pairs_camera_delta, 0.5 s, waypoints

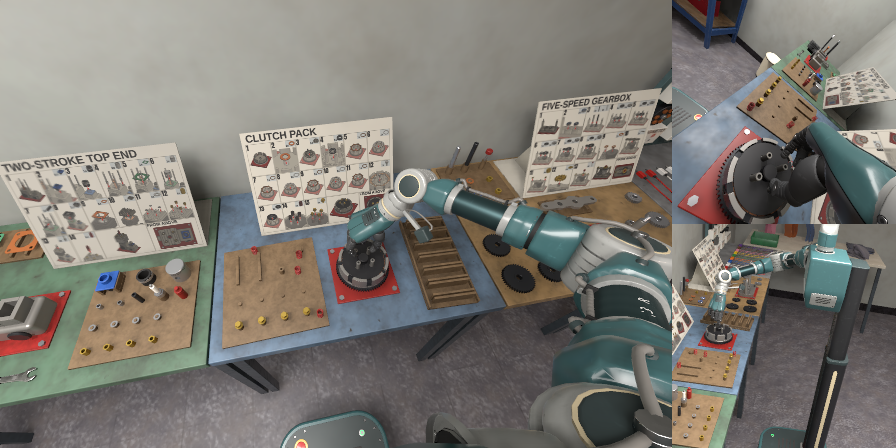R 69 67 720, 2 58 81, -98 18 -10, 19, tips 15 23 125, 15 71 126, 6 43 74, -10 40 65, -21 39 59. Base. Head -11 53. Camera 1525, 0 -60 -80

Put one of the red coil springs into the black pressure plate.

position x=-139 y=+18 z=+8 rotation rx=+0.0 ry=+19.7 rz=+28.5 grip=-5 thumb thumb_x=+0 thumb_y=+3 thumb_z=+0 index index_x=+0 index_y=-4 index_z=+0 middle middle_x=+0 middle_y=+0 middle_z=+1 ring ring_x=+0 ring_y=+0 ring_z=+1 little little_x=+0 little_y=+0 little_z=+1 | base forward=+0 left=+0 turn_left=+0.0
